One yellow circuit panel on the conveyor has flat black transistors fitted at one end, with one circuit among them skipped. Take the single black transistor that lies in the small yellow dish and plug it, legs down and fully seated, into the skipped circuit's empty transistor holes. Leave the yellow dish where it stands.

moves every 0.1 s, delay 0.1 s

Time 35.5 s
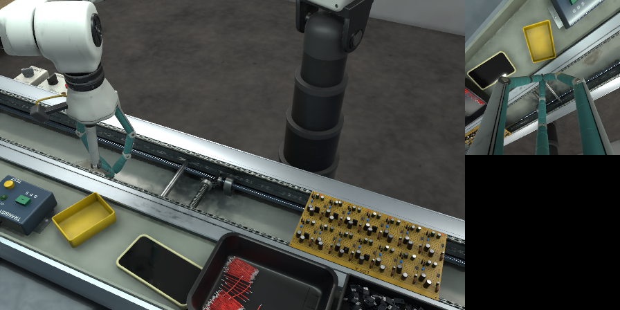C545 R445654394500600501500499600002t500493698i508503699m494503699e432597481

Ri496497498m502499499 B472485569
B472485569
R501499500 B474487564
B478489553
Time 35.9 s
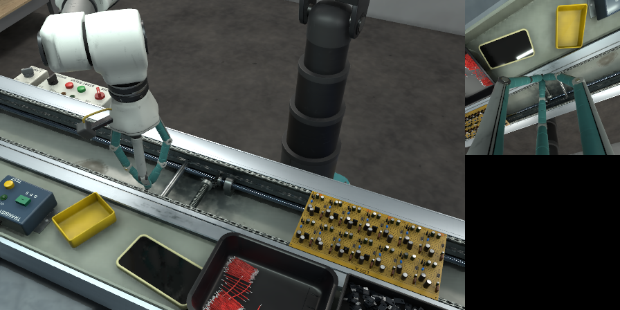C545 R464654388500600501480499598002t500493698i507503699m494503699e434597470

B484492539
B491496522
hold
hold
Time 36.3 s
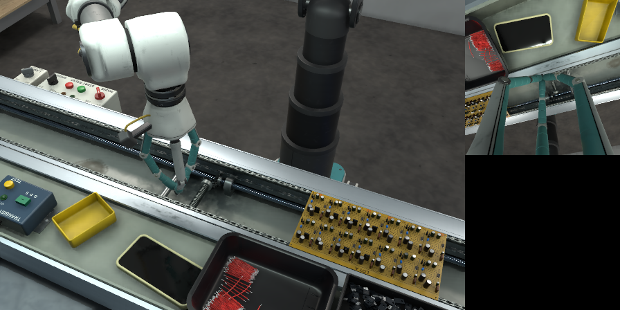C545 R476654385500600500469500595002t500493698i507503699m494503699e437597463

hold
hold
hold
hold
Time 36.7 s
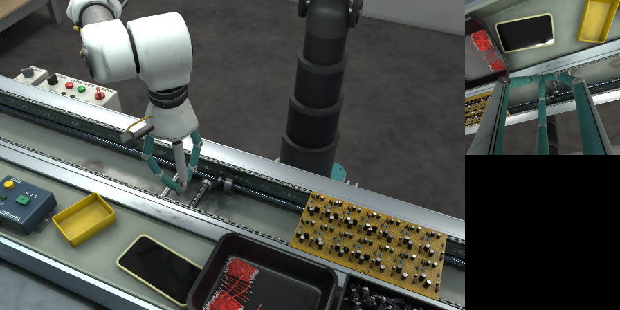C545 R477654385500600500469499595002t500493698i507503699m494503699e437597463

R514499499499506500500t500503499i494497498m504499499
R529498497499512501500e506499488
R550498495498520501500t500504499m505498498e514501479
R563498492497526501500e519499470
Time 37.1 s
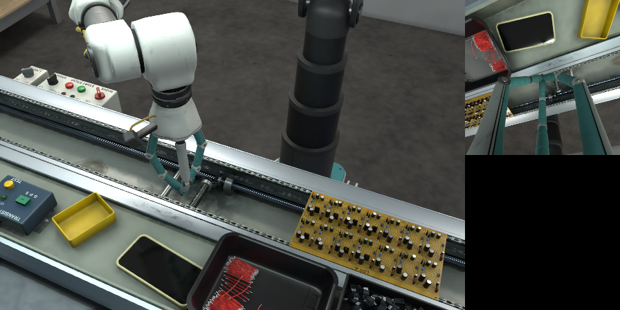C545 R480654385500600500474500596001t500493698i507503699m494503699e438597462

R572500491497529500500e525500465
R575501490496531500500e530501463
R575503489496532500500e535501462
R575505489496534500500e540503463
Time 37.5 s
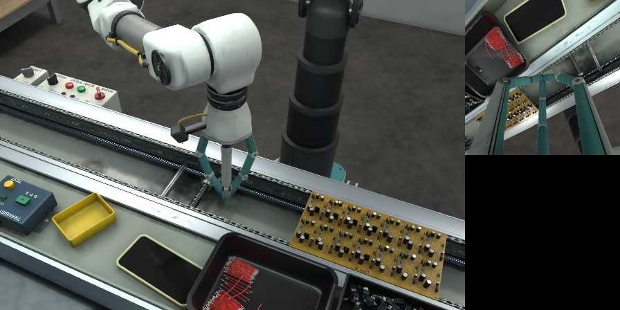C545 R501654381498600497504503600001t500494698i507504699m495503699e446597450

R574507488495536499500e543503464
R573510487495537499500e546505468
R568514488494539498500e545504472
R562518488494540498500e544505477
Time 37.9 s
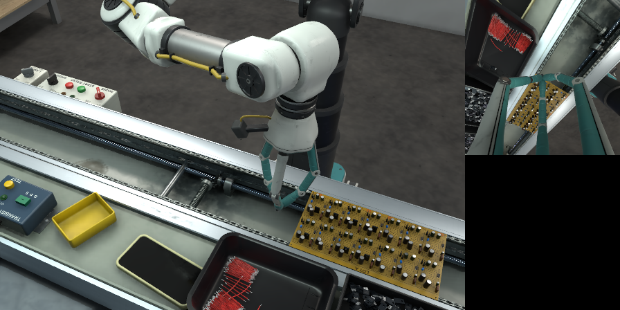C545 R525657377496600493543508590001t500494698i507504699m495503699e460598438

R550521490494538497500e538510486
R539523492494534497500e530510492
R526524495496524498500e518505495
R515522497i494496498m504498499e510501497
